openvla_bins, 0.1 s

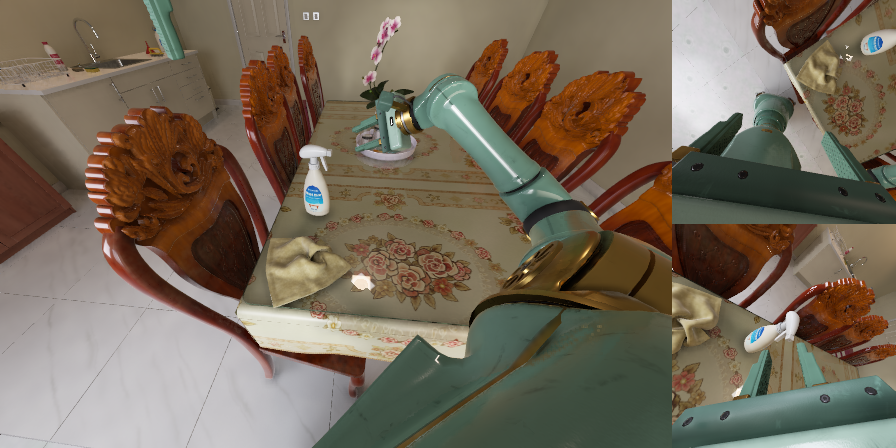R 59 -211 554, -68 4 73, -17 -98 -10, 36. L -183 -124 156, 0 72 70, 77 -44 45, 110. Camera 569, 0 -72 -70

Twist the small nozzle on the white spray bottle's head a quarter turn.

128 124 133 138 117 128 83 128 128 128 128 128 128 255
